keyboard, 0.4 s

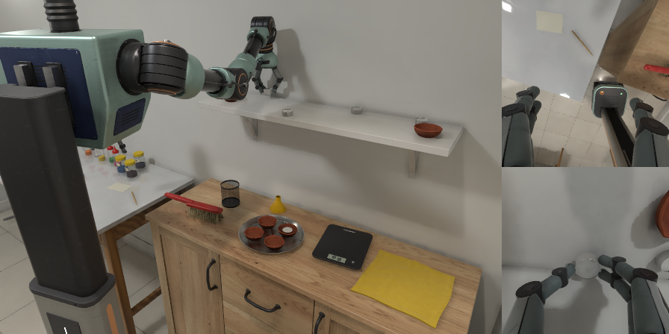R 63 331 1418, 10 98 18, -89 1 45, 32, tips 0 -22 145, 12 27 146, -12 26 147. L -603 561 1409, 0 100 0, 94 0 -33, 126, tips 0 75 145, 12 -74 147, -12 -74 147. Base. Camera 834, -1 43 91, 100 2 0

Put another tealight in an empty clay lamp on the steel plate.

R> d2 r3 s5 i4 q4 l1 x15
